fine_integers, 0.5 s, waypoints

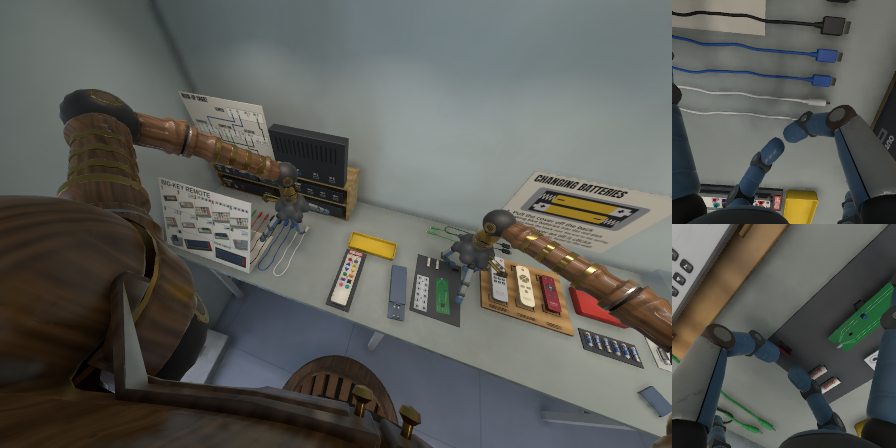R 661 -285 36, 0 0 -100, 0 100 0, 23, tips 0 -21 163, 146 0 157, 0 21 163, -146 0 157. L 594 382 79, -1 0 -100, 64 77 -1, 7, tips 0 13 163, 146 0 158, 0 -13 163, -146 0 158. Base. Head 20 52. Camera 108 26 838, 58 21 -79, 34 -94 0
66063,-28515,3587,65,31384,4,2278,0,-2100,16324,14626,33,15738,-49,2139,16337,-14635,8,15728,59431,38179,7854,-10734,-29452,55,677,0,1292,16274,14572,-2,15754,-29,-1345,16295,-14578,-1,15777,0,0,0,3492,9003

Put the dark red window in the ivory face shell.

66029,-28487,1637,65,31386,9,2282,0,-2060,16314,14619,36,15745,-49,2153,16333,-14626,8,15737,59430,38169,7859,-10735,-29454,59,690,0,1297,16270,14562,-2,15769,-29,-1358,16292,-14493,-1,15839,-3,2,-3,3474,9002
